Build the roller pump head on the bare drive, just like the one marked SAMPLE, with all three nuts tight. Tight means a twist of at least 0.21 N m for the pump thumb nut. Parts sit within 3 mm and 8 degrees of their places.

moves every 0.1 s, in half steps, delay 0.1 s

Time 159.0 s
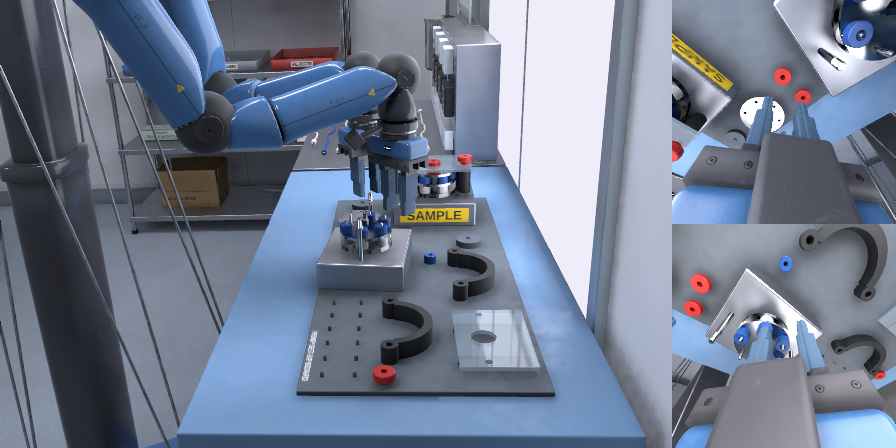C521 R524607543499600499552500415032e448554520 L507609579500600500414500450028e434563607

R565548532501568498500
R545570522501546498500
R523582511501522498500
R506572505501508498500
R499550502
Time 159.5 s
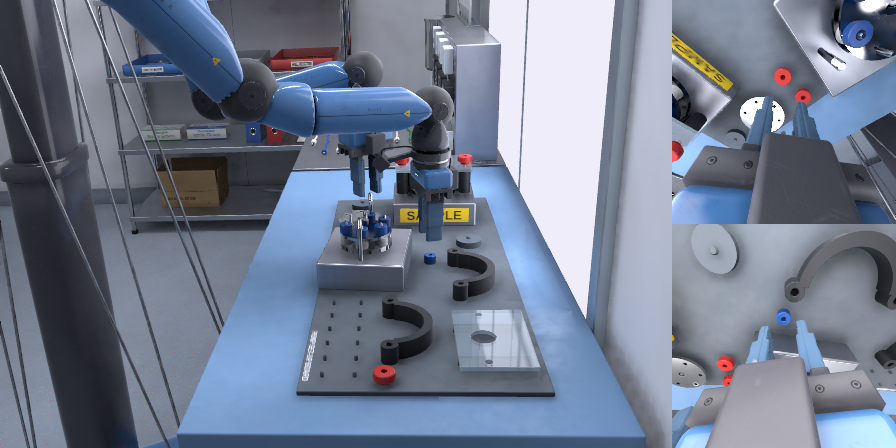C521 R534625549499600499517500401032e461545525 L507609579500600500414500450028e434563607

R500526500
hold
hold
R498500499
R498502499
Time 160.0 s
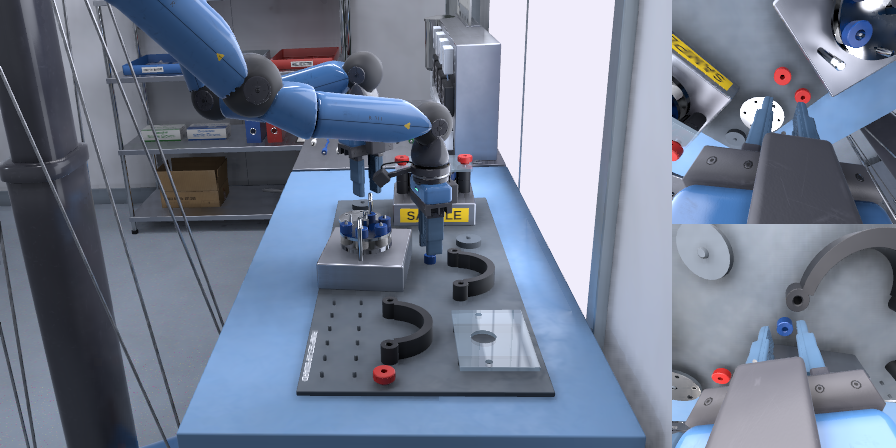C521 R534628549500600500517500402032e462544525 L507609579500600500414500450028e434563607

R498512499
R498522499
R498526499
R500524500500500500484
hold
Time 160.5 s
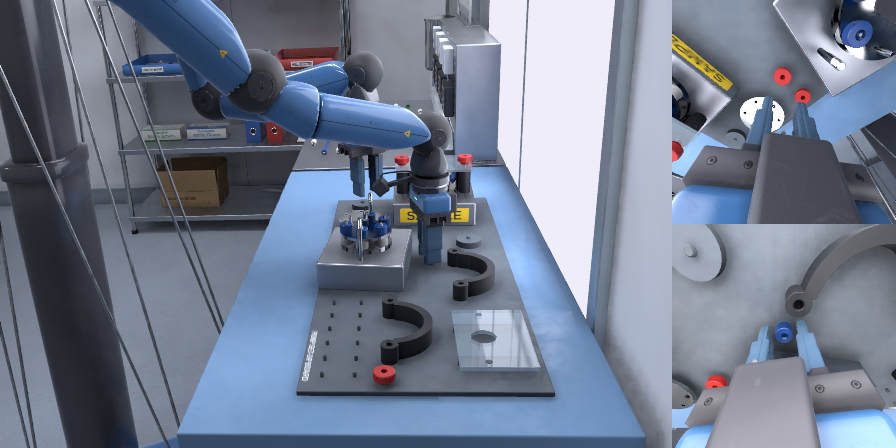C521 R534633549500600500517500402032e465542526 L507609579500600500414500450028e434563607

R500502500
hold
hold
hold
R500496500 L498502504500498500540
R500482500500500500492 L493510519500492500540
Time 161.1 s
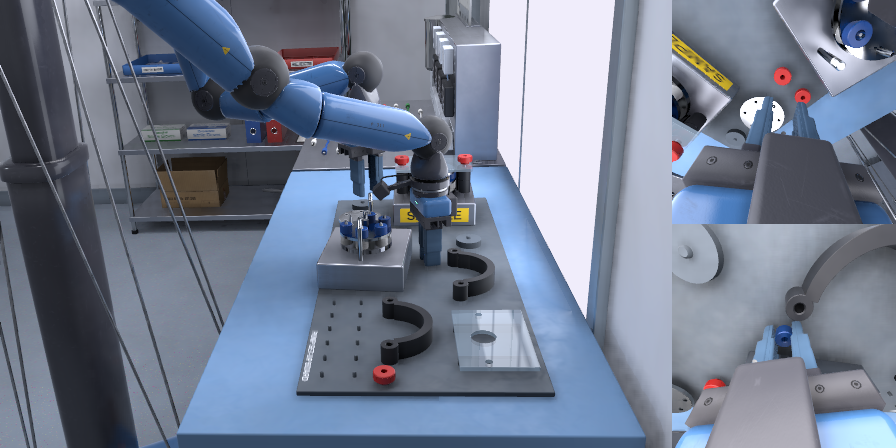C521 R534634549500600500517500402021e465542526 L507609579500600500414500449028e434563607

R498462499 L488520539500482500540
R497436501 L480534559500470500540
R497416501500498500500 L475544574500464500540
R486410502500494500500 L470548583500462500530
R470416501499486502500 L471546577502462501500
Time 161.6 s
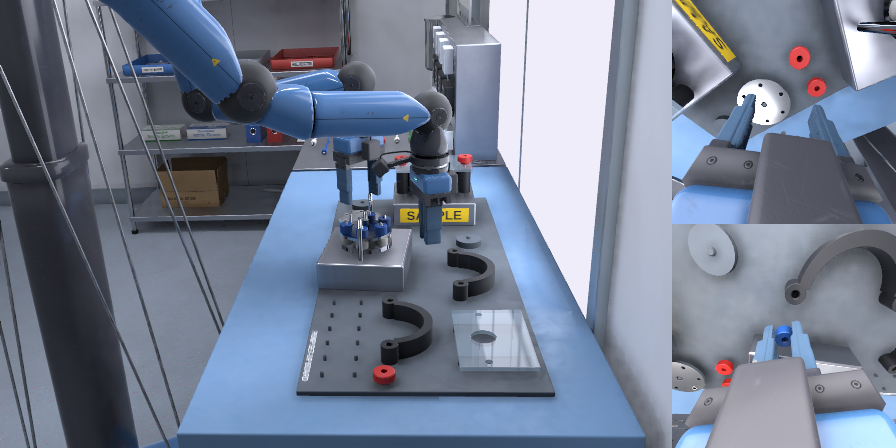C521 R534618549500600500518500402021e457548524 L502618594499600500428499430079e424565613

R444434501499472502500 L480540555503472499500
R422456500499460502500 L489532532501484498500
R408476501499454502500 L496518513
R403484501499452502500
R403488501499452502500 L500498500
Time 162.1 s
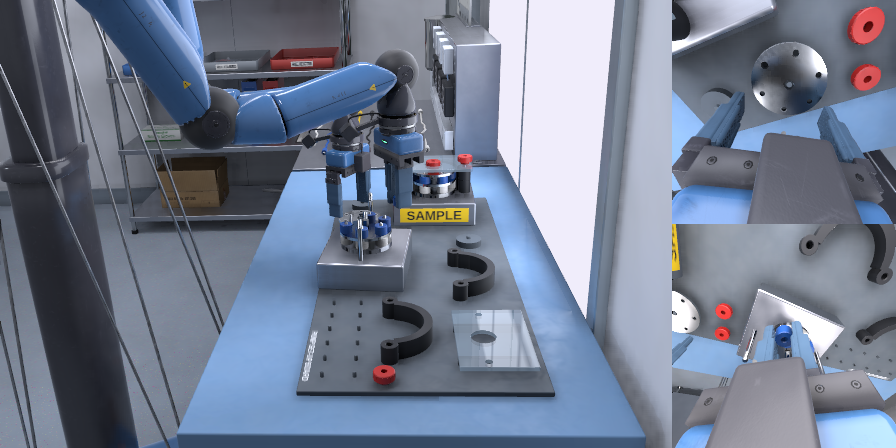C521 R515604549501600500549499413021e439559520 L499626604499600500442500418094e420565614

R412494501499456502500
R439508501499468502500
R468520502501482503500
R488516501
hold
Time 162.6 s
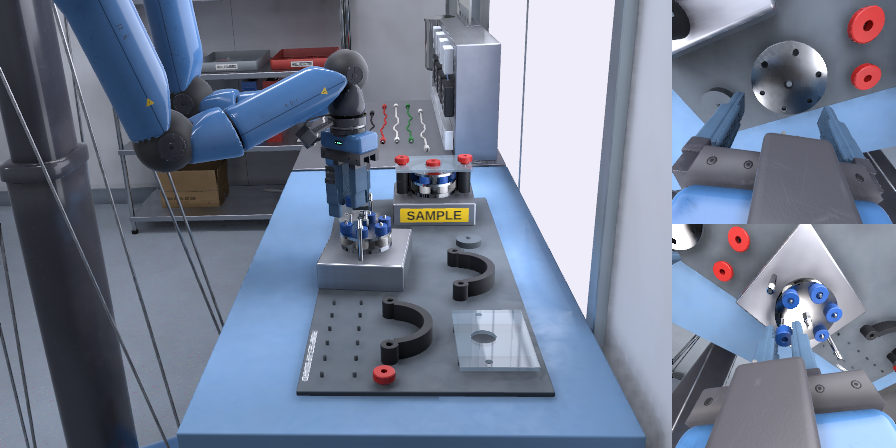C521 R499605549500600500572500430021e428563517 L498626604500600500442500418094e420565614

hold
hold
hold
hold
L498500499
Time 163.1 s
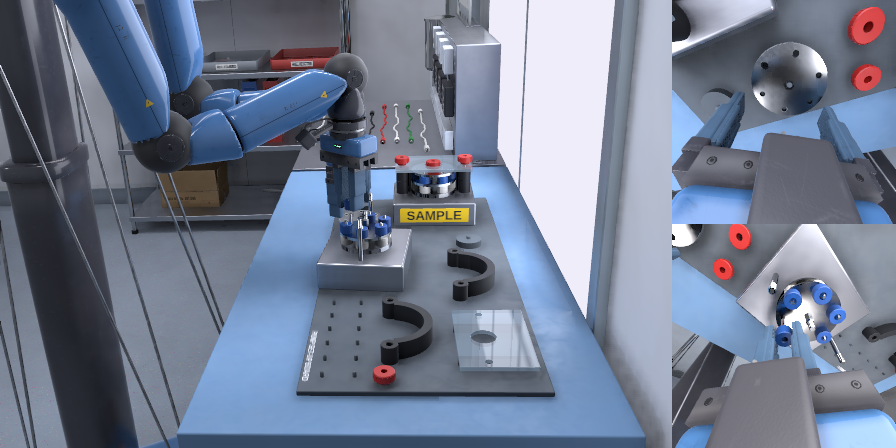C521 R499606549499600500572500430021e428563517 L499626604500600500442500418094e420565614

R499500502
hold
hold
R498500499 L500502500
R498508499 L498514499
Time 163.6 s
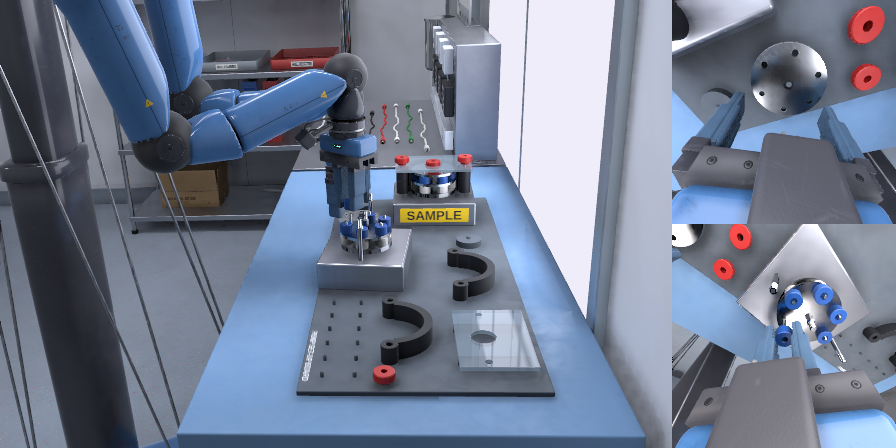C521 R498606549499600500572500430021e428563517 L498626604500600500442500418094e420565614

R497516501 L499528497500498500500
R497524501 L509526491
R500528500 L520516486
R500526500 L524506483
R498522499500500500500 L523502485
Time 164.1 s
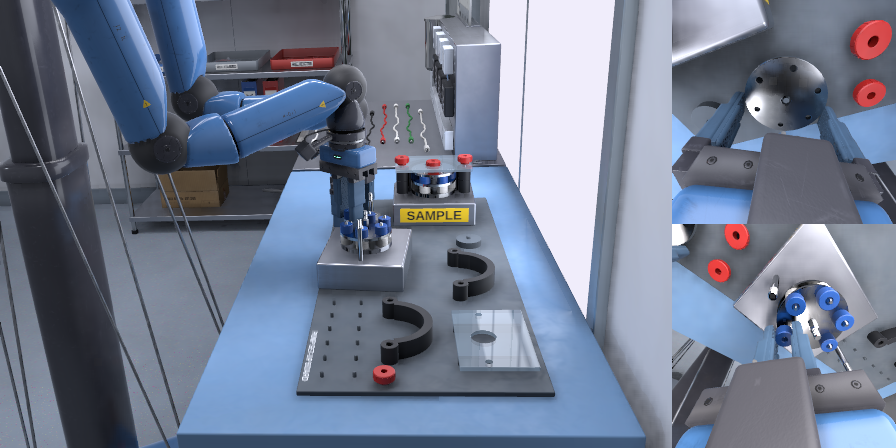C521 R498612549500600500572500430021e427563517 L502632601500600500443500418094e424565613

R498512499 L513500491
hold
L498498499
hold
R499502502500500500515 L500500500500500500489
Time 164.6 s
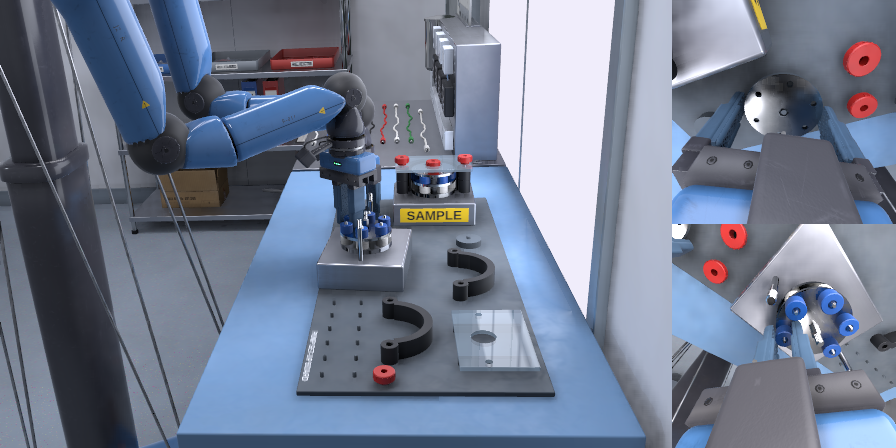C521 R498614549500600500572500430021e426563516 L504632600500600500443500418094e426565613

R499502502500500500507
hold
R500500500
hold
hold
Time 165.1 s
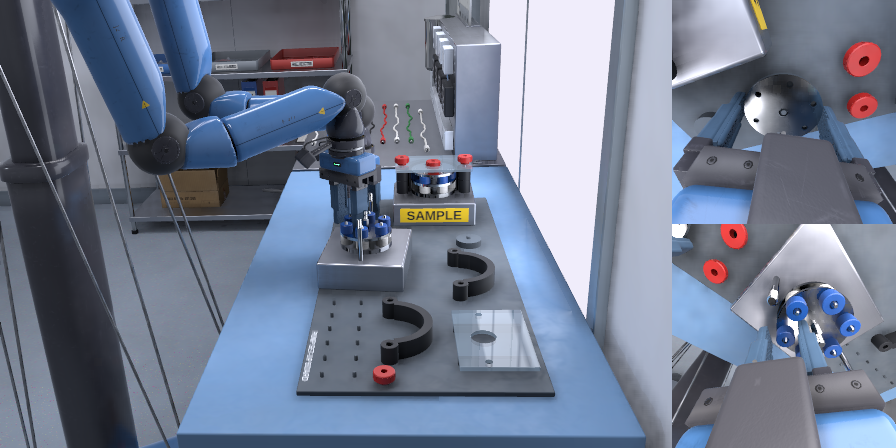C521 R498614549500600500572500430028e426563516 L504632600500600500443500418091e426565613

R500496500 L498496499
R500478500 L500482500
R499456497500498500500 L500462500
R504436482500488500500 L500436500
R510428462500474500505 L499414497
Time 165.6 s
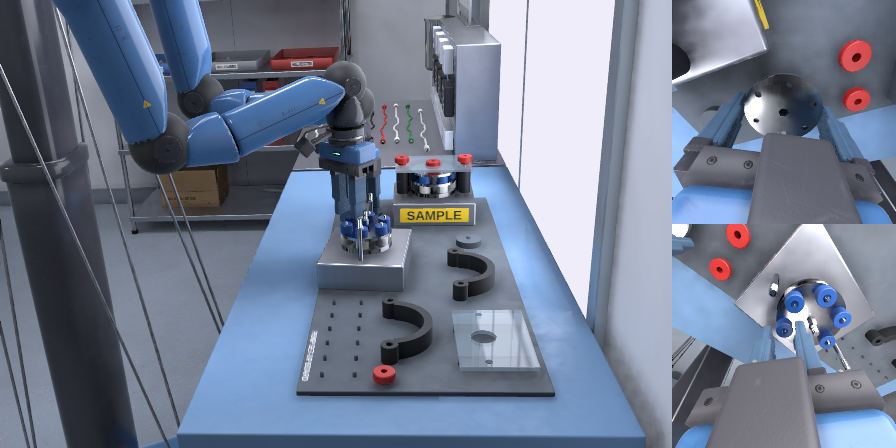C521 R499605548500600500575500433028e427563517 L504624600500600500443500418091e425565613

R519454434500456500500 L503406486
R524490410499440502500 L503410470502502501500
R526506397499432502500 L503432444502504501500
R527510395500432500500 L504456419499506502500
R526512397498432499500 L502474405499508502500
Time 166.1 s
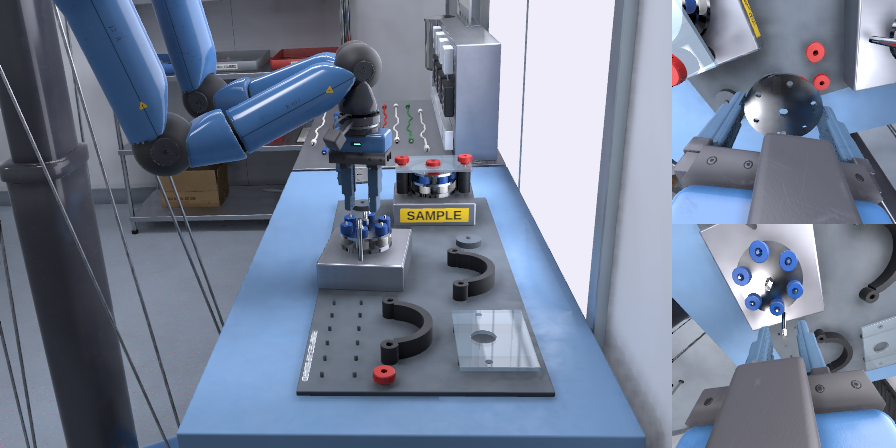C521 R505600524500600501598500482033e430563511 L504604589499600501441500419091e430564610

R525514399498432499500 L502482401500508500500
R524532410498438499500 L501486402498508499500
R522556424498450499500 L501486402498508499500
R514578453498468499500 L503484403498508499500
R505590480498486499500 L503484403500508500500
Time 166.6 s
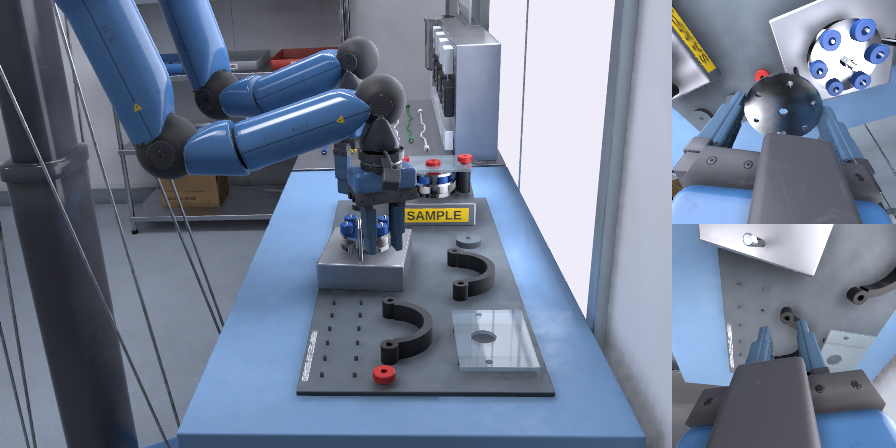C521 R512612503500600500595500531033e432562506 L505600562500600501435500424091e438561600

R500580496 L502490405499508502500
R497560501 L500498413497506501500
R499530502 L497516447498504499500
R499508502 L496530480
L498522499
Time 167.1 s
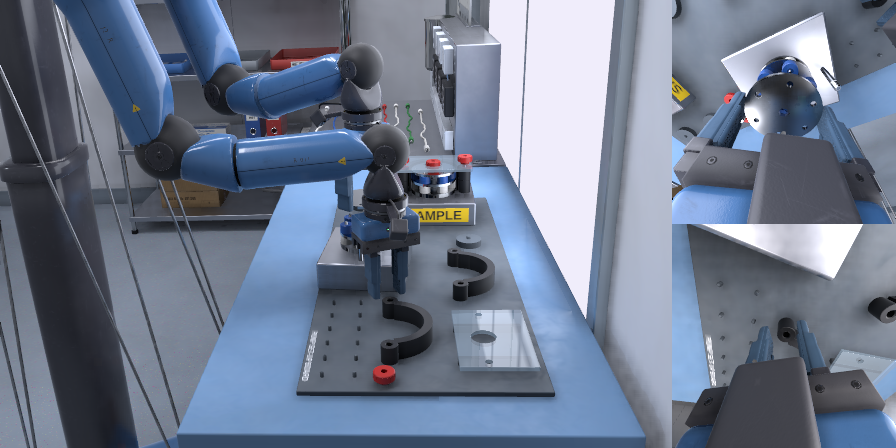C521 R512625502500600500594500533033e432562506 L505603544499600501431500427091e443558592

L499506502
R499500502
hold
hold
hold
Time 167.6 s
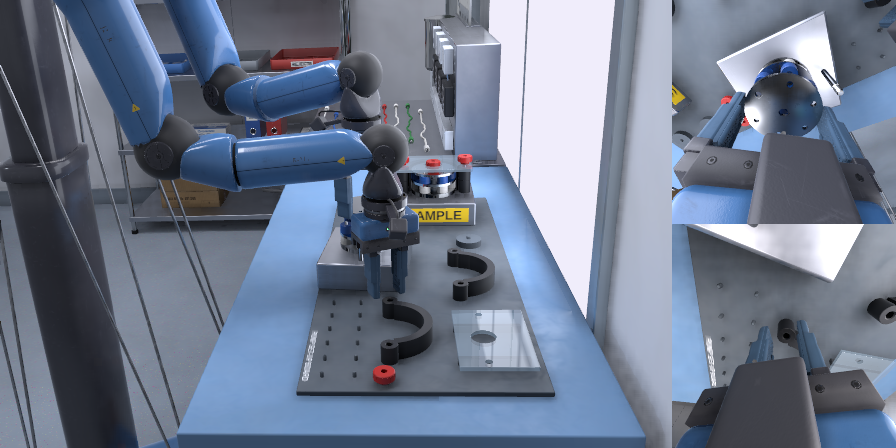C521 R512625502500600499594500533033e432562506 L505604544499600500431500427091e443558592

hold
R500500500
hold
hold
hold
R502514496 L498506499500498500500
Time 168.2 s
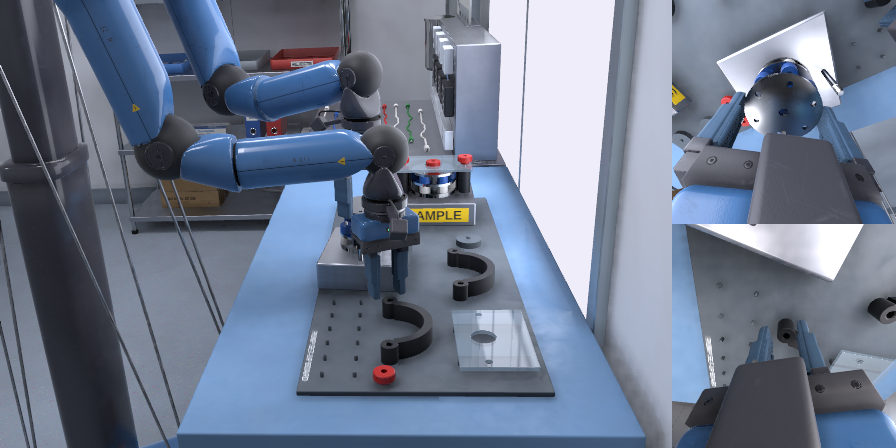C521 R512626502500600499594500533033e432562506 L505604544499600500431500427091e443558592

R504530493 L498514499
R503536495 L498518499500498500500
R501534498 L500518500
R498520499 L500520500
L500518500
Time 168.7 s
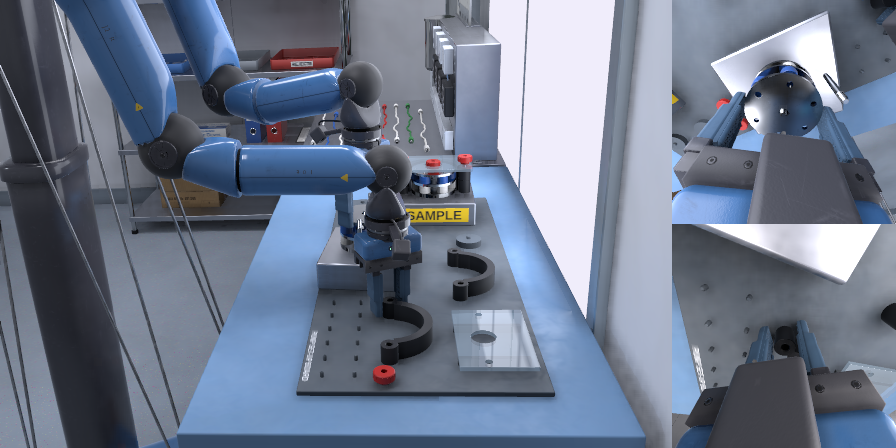C521 R512634501500600499594500533033e433562506 L505610544499600501432500426091e442558593

L498508499
hold
hold
hold
L500498500
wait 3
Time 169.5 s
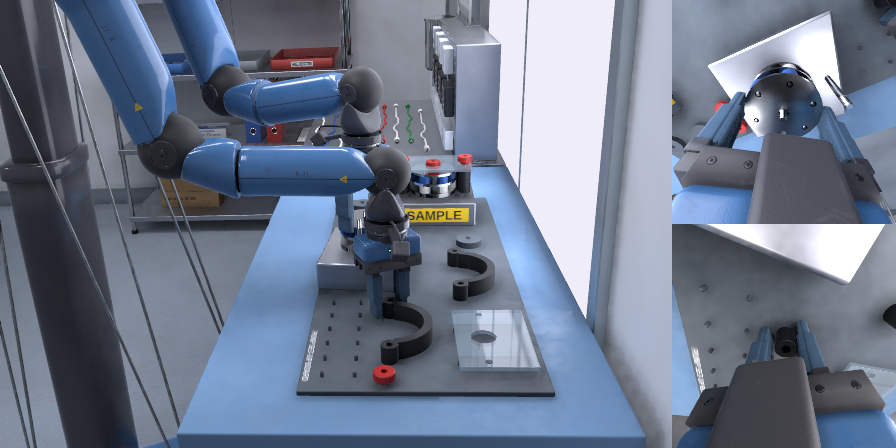C521 R512634501500600499594500533033e433562506 L505611544499600500432500426091e442558593

R500500500500500500483 L500500500500500500514
hold
hold
hold
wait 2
R500492500 L500494500
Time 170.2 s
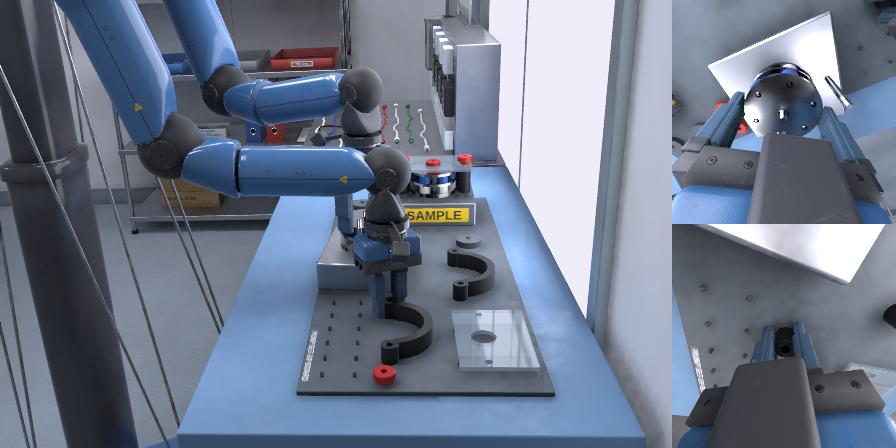C521 R512634501500600499594500533024e433562506 L505611544499600501432500426094e442558593

R500474500 L498482499
R500452500 L497466501
R500426500 L496444504
R498408504 L487440518
R497402510500502500500 L466468546
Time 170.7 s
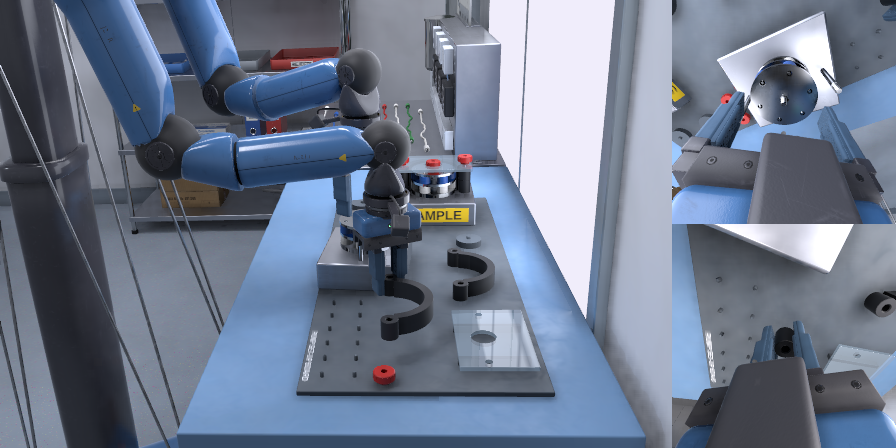C521 R512618501501600500595500533024e432562506 L503600545500600500432500426094e442558593

R497410528 L449498568
R496430558500502500500 L441514578
R494452584499504502500 L441520580
R494472598499504502500 L441524580
R494486602500504500500 L444524577
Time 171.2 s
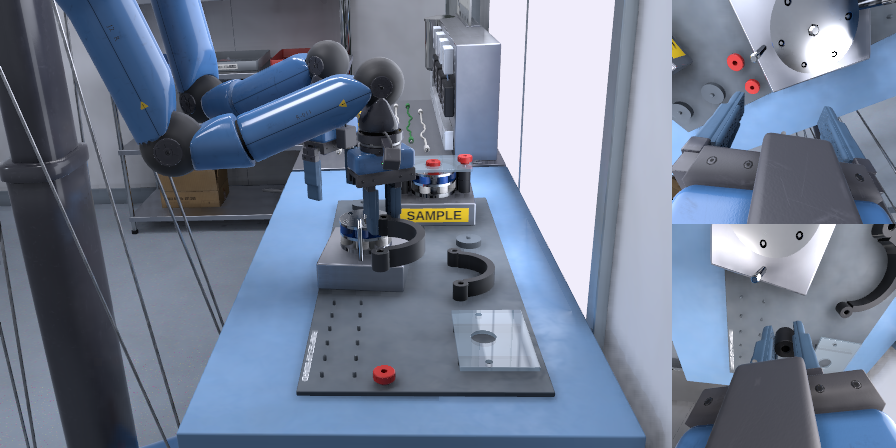C521 R511602518500600499596500530024e434561510 L488603566500600500432500426094e424565608

R494490602503506499500 L444522573
R494490602502506501500 L450522565
R493490601500504500500 L465524545
R493490601500504500500 L481522524
R493490599500504500500 L493512510
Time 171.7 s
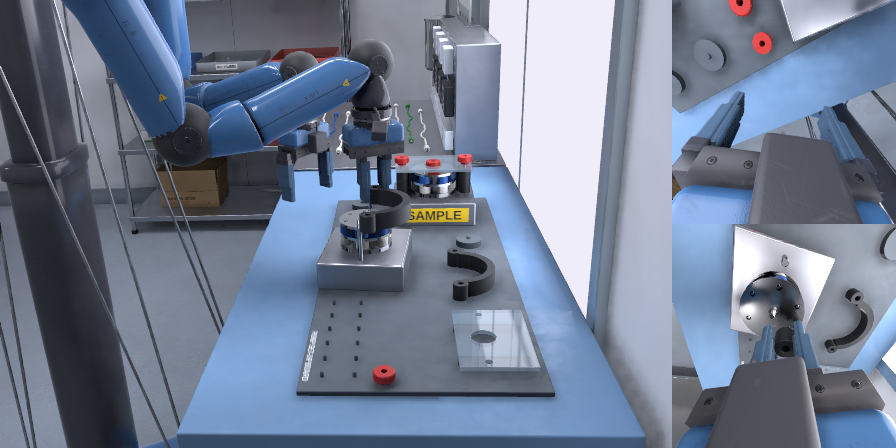C521 R509599546500600499597500525024e437560519 L477609580500600500432500426094e409565617

R494496589500504500500
R495506560
R497510534503502499500
R498506513
R499502502500500500500
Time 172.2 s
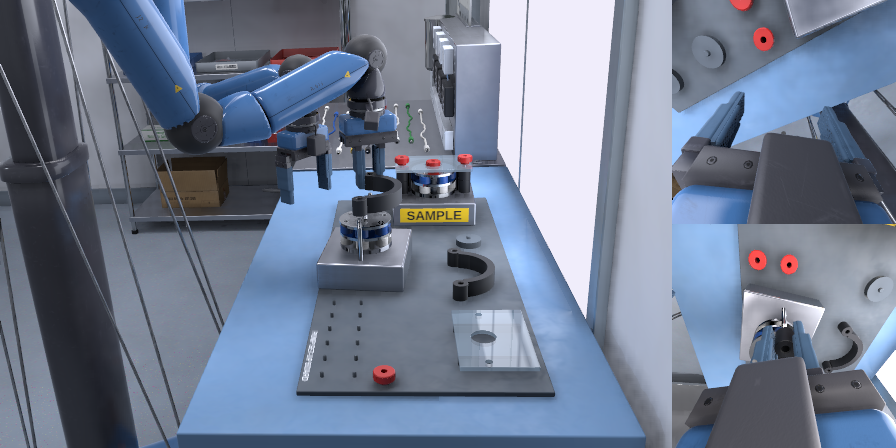C521 R508600561500600500597500522024e439558525 L477609581499600500432500426094e409565618

hold
hold
R501508498498502495500
R500518496497504492500
R500530496
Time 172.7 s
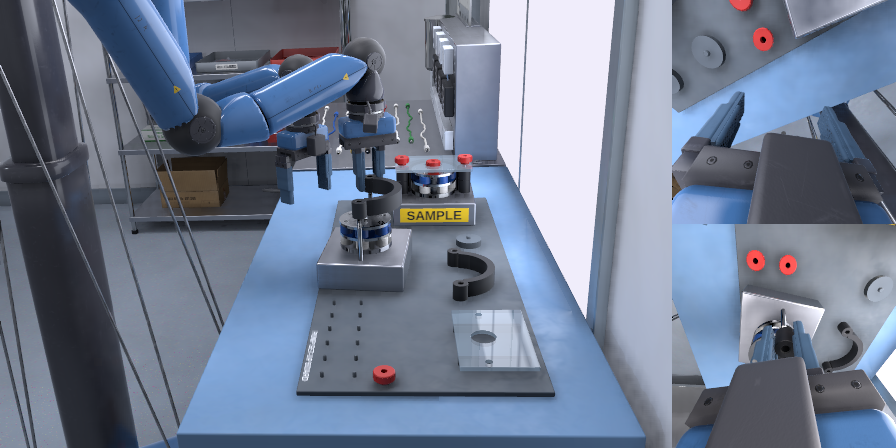C521 R509603561503600499598497521024e437559524 L477609581499600500432500426094e409565618

R501538498
R501544498
R499546497
R501548498
R501548498
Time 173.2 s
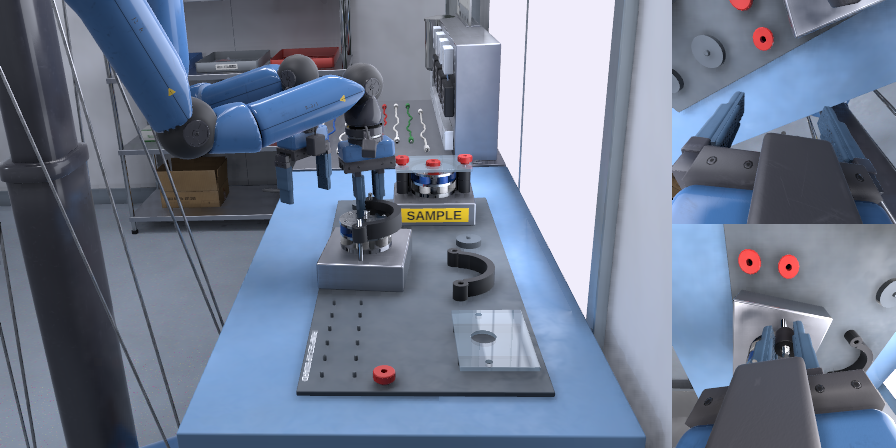C521 R509615561503600499598497521024e436559523 L477609581499600500432500426094e409565618

R501538498
R499526497
R499514497
hold
hold
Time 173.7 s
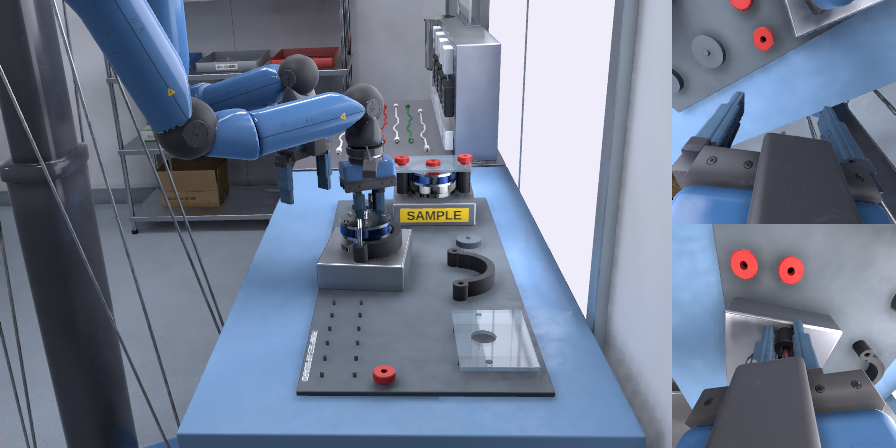C521 R508621561503600499598497521024e436559523 L477609581499600500432500426094e409565618

R501502498500502500515
R501502498500502500507
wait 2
R500496500
R500478500
R497458501
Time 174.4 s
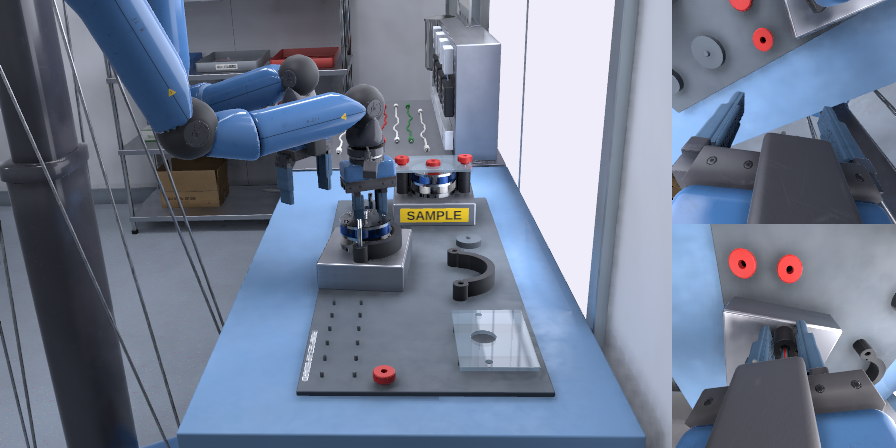C521 R509620560503600499598497521031e436559523 L477609581499600501432500426094e409565618

R497432501
R502414496
R517420475502510501500
R533442451502520501505
R546482434501526503500
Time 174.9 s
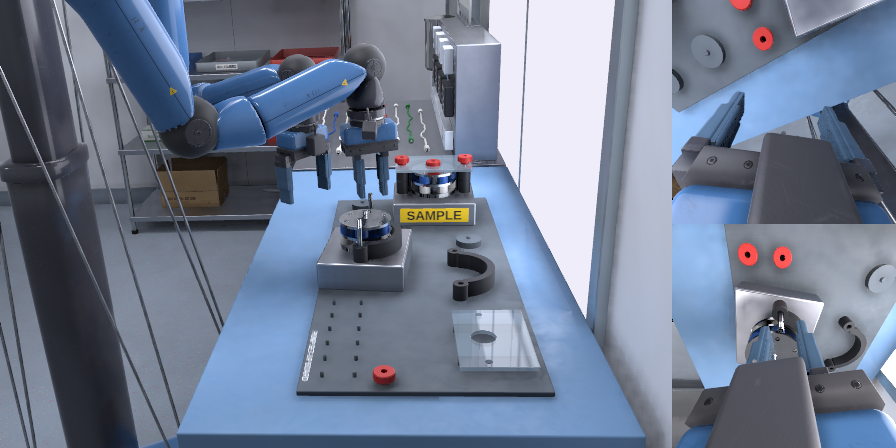C521 R512601555504600500599496513031e439558522 L477609581499600500432500426094e409565618

R552518425501530503500
R552534421499532502500
R552534421500532500497
R551534423500532500500
R551536423500532500500
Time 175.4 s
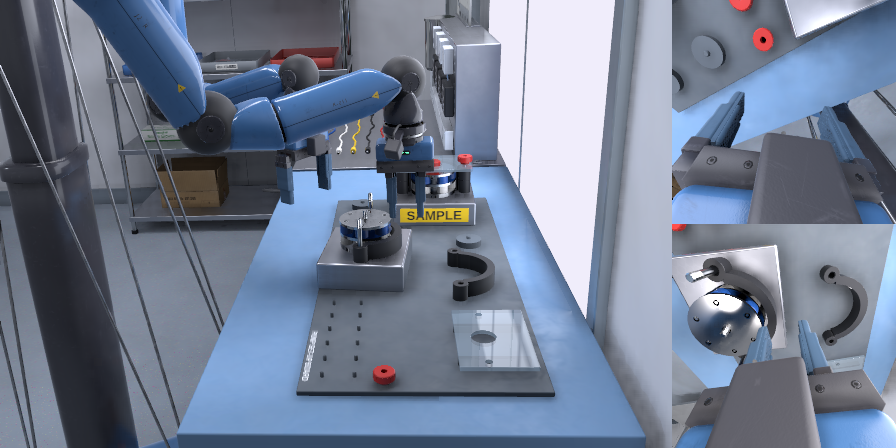C521 R526608534501600500599499484036e447555517 L477609581499600500432500426094e409565618

R552536421500532500500
R552538421500532500500
R551538425500532500500
R547538432500528500500
R530540457500518500500
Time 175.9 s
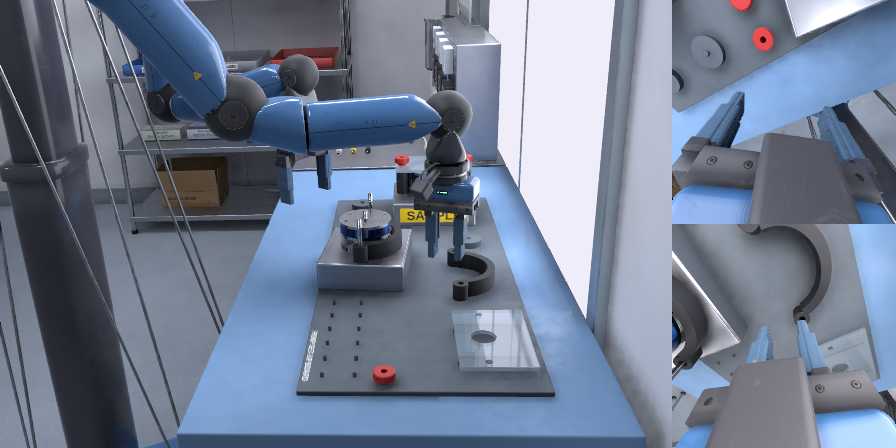C521 R539619513500600500590500456033e461548510 L477609581499600501432500426094e409565618

R512540484
R503524499498502499500
R499506502
hold
R500500500
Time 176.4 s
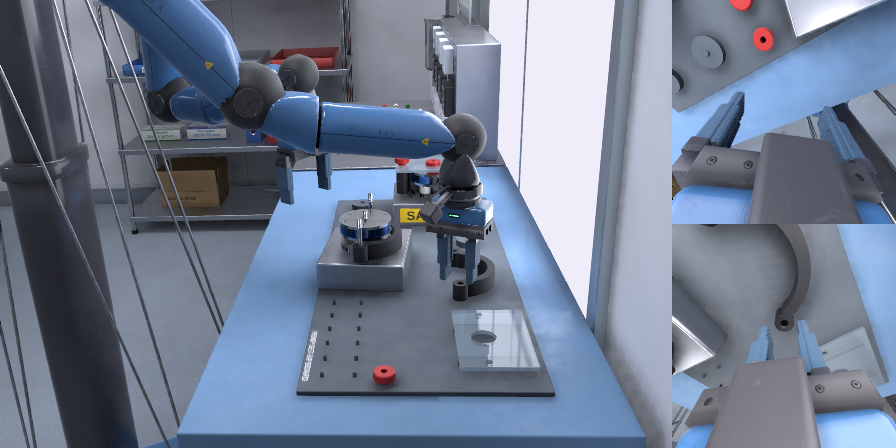C521 R541625511500600499588500452033e464545509 L477609581499600500432500426094e409565618

hold
hold
hold
hold
R499498502
hold
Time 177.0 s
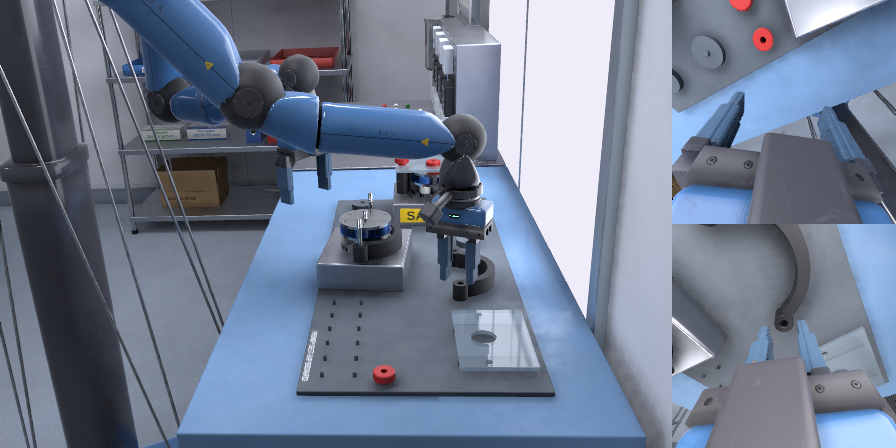C521 R541625511500600499588500452033e464545509 L477609581499600501432500426094e409565618

hold
R500500500
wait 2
R500518500
R503534499
R501540498
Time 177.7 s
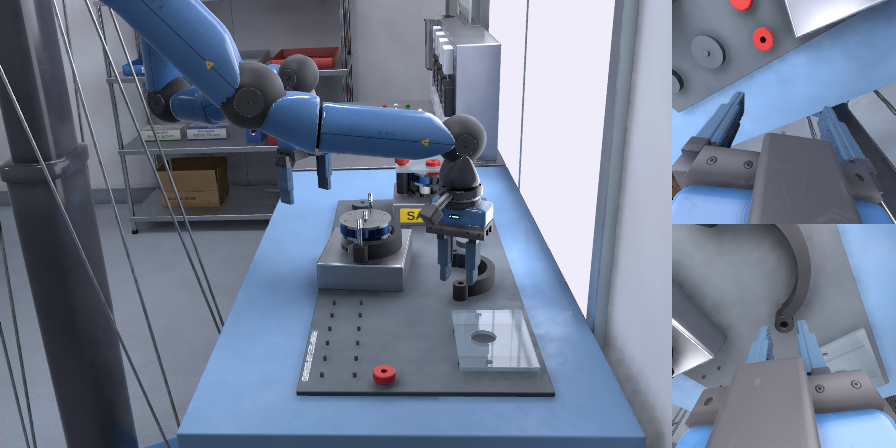C521 R541628511500600499588500452033e466543509 L477609581499600500432500426094e409565618

R500536500
R499522502
hold
hold
R498498499500502500482
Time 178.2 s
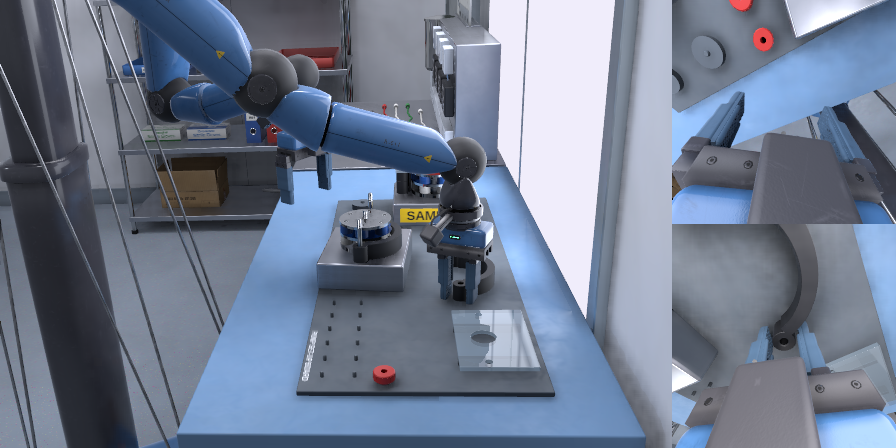C521 R541634511500600499588500452033e469541509 L477609581499600501432500426094e409565618

hold
hold
hold
hold
hold
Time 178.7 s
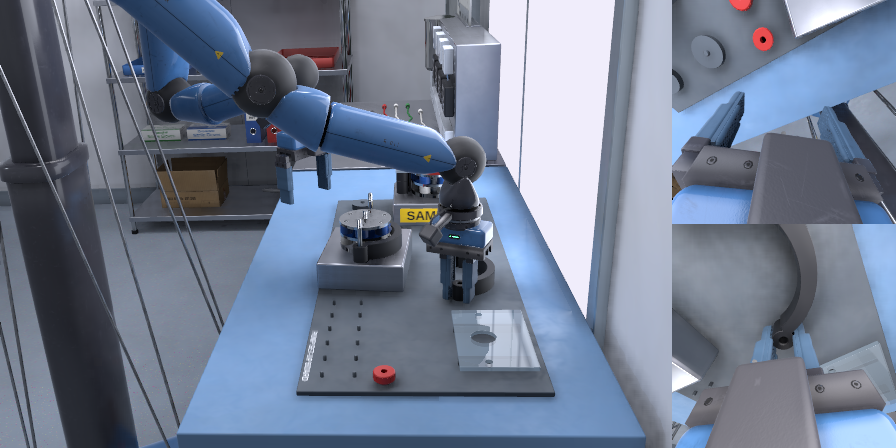C521 R541634511500600499588500452024e469541509 L477609581499600500432500426094e409565618

R500498500
R500484500
R499464502
R486448506
R465440512500502500500
R444438519500504500500
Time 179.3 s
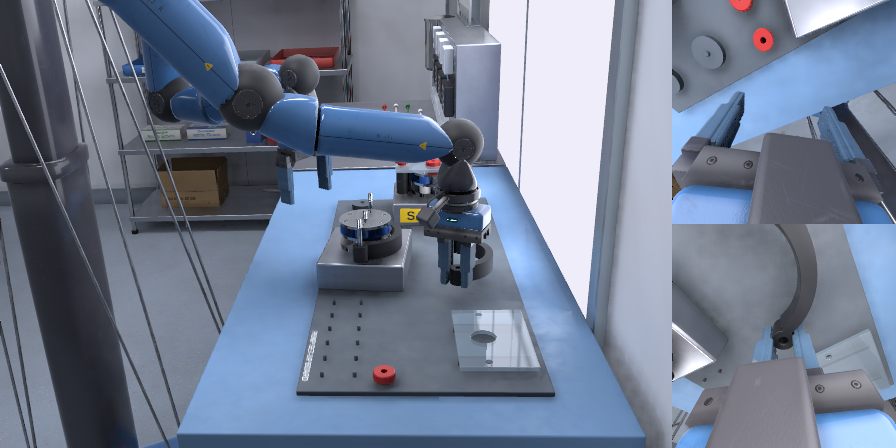C521 R538623512500600499587499451024e459549510 L477609581499600500432500426094e409565618

R429442525502506501500
R423446529502506501500
R421448528500506500500
R421450528499506502500
R421450528501506503500
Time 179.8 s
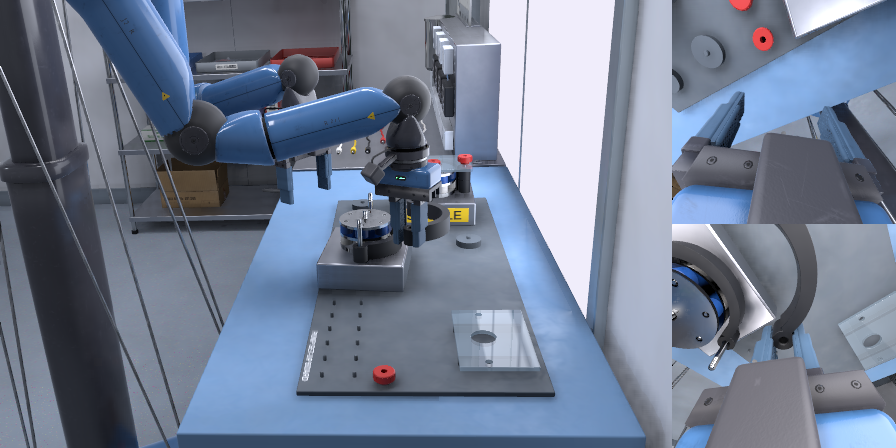C521 R518608519501600499584499447024e439560511 L477609581499600500432500426094e409565618

R423448529502506501500
R426450528502506501500
R445474522501504503500
R467502513
R487510505500502500500
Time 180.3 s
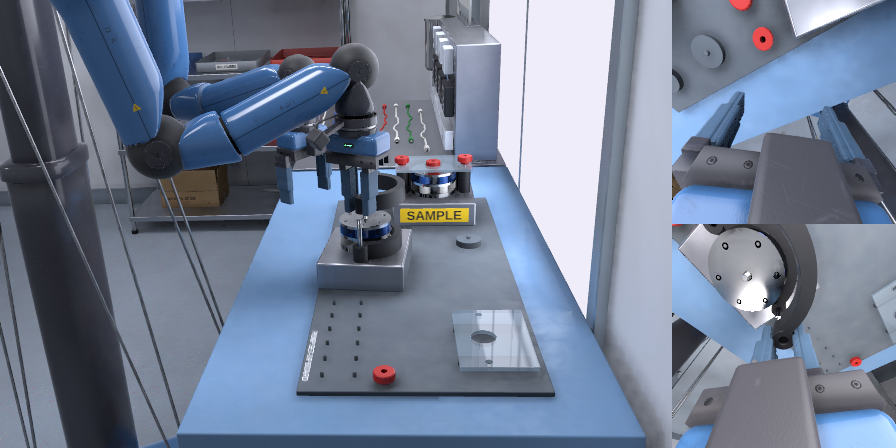C521 R501600525500600499582500443024e426563511 L477609581499600500432500426094e409565618

R497504501500502500500
hold
hold
R500508500501498498500
R500518500501496498500
